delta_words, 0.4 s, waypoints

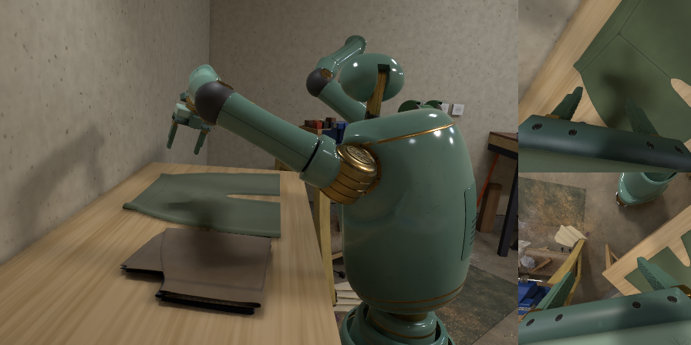R 354 107 1457, 0 100 0, -53 0 -85, 110. L -216 235 1098, -31 95 6, 87 26 41, 75. Base. Camera 1231, 1 27 96, 100 -6 0

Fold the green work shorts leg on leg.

R right 0 L left 36 down 23 near 7 tipaway 6 ccw 15 tipleft 2 close 7 B500500500
